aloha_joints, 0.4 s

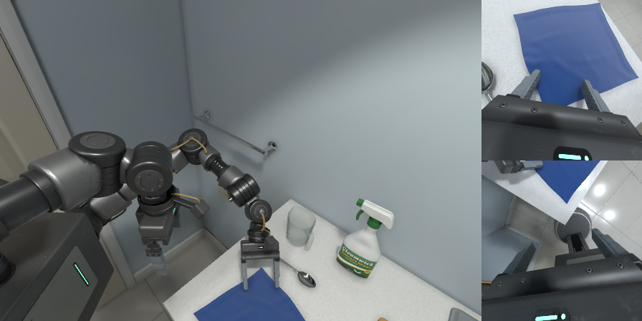R joints 161 -12 -117 81 -49 74 -165, 379 77 1175, 0 0 -100, 0 -100 0, 110. L joints -64 147 57 93 -26 34 83, 600 119 941, 6 -67 -74, -100 -9 0, 81. Torso joints 592. Camera 532 -240 1618, 0 83 -56, 100 1 2
[-1.121, 2.560, 1.004, 1.617, -0.456, 0.593, 1.453, 0.74, 2.806, -0.214, -2.044, 1.413, -0.847, 1.298, -2.871, 1.00, 0.592]

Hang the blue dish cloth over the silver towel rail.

[-1.135, 2.560, 0.998, 1.620, -0.447, 0.580, 1.447, 0.74, 2.806, -0.214, -2.043, 1.413, -0.847, 1.298, -2.871, 1.00, 0.592]
